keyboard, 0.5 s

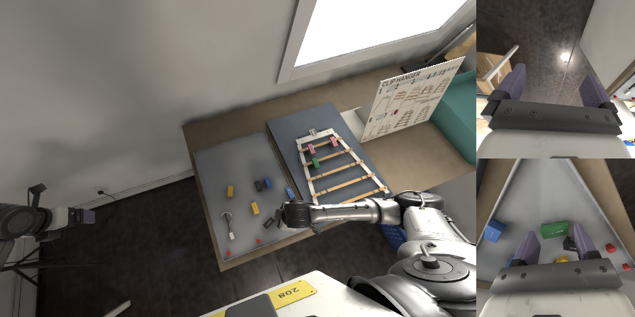R 185 756 35, 0 100 0, -26 0 -96, 60. L -518 588 14, 0 100 0, 95 0 31, 94. Base. Head -18 69. Camera 799, 0 93 36, 100 0 0

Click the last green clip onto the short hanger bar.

R> f18 e1
